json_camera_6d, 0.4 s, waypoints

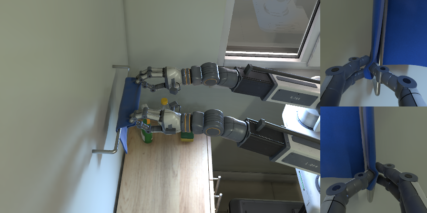R -69 -89 1209, -99 10 9, -13 -69 -71, 0, tips 0 -7 145, 12 8 149, -12 9 147. L -78 50 1078, -98 0 18, 13 69 72, 0, tips 0 1 144, 12 -14 149, -12 -19 145. Camera 1360, 0 -69 -73
{"right": {"position": [-0.069, -0.089, 1.209], "rotation": [0.009, 0.716, -0.698, -0.131, -0.691, -0.711], "gripper": 0.000, "thumb": [0.000, -0.007, 0.145], "index": [0.012, 0.008, 0.149], "middle": [-0.012, 0.009, 0.147]}, "left": {"position": [-0.078, 0.050, 1.078], "rotation": [0.126, -0.728, 0.674, 0.128, 0.686, 0.717], "gripper": 0.000, "thumb": [0.000, 0.001, 0.144], "index": [0.012, -0.014, 0.149], "middle": [-0.012, -0.019, 0.145]}}

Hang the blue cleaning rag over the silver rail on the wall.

{"right": {"position": [-0.072, -0.049, 1.252], "rotation": [0.009, 0.716, -0.698, -0.134, -0.691, -0.711], "gripper": 0.000, "thumb": [0.000, 0.007, 0.139], "index": [0.012, -0.007, 0.142], "middle": [-0.012, -0.002, 0.142]}, "left": {"position": [-0.082, 0.089, 1.120], "rotation": [0.125, -0.728, 0.674, 0.131, 0.685, 0.716], "gripper": 0.000, "thumb": [0.000, -0.010, 0.139], "index": [0.012, 0.005, 0.142], "middle": [-0.012, -0.016, 0.144]}}
